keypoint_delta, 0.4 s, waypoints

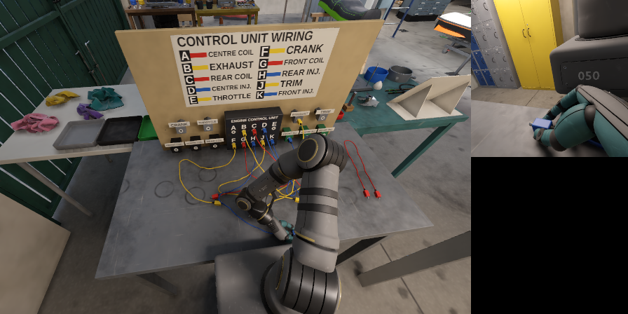R 213 696 246, 81 57 11, 14 0 -99, 4, tips 14 27 104, 13 50 105, 6 37 61. Base. Head -8 49. Camera 706, 0 75 66, 100 0 0

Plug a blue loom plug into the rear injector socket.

R498435509500501497500501506t501511497i502488496m500500496 B500500500
